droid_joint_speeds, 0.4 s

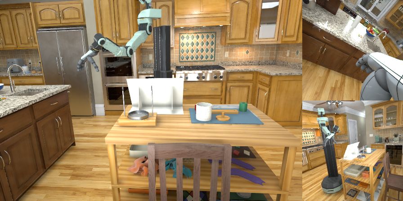R joints -33 54 60 -39 -106 71, 740 292 324, 0 0 -100, 63 -78 0, 115, tips 20 -31 137, 27 143 137, 5 143 138, -17 143 134. Torso joints 842. Base. Camera 1042 1870 496, -45 -85 -27, -88 48 -3

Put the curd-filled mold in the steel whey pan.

[0.00, 0.00, -0.01, 0.00, 0.01, 0.00, 0.00, 0.000, 0.000, 0.000, 0.000, 0.000, 0.000, 0.000, 0.000, 0.000, 0.000, 0.000, 0.000, 0.000, -0.242, -0.024, 0.504]
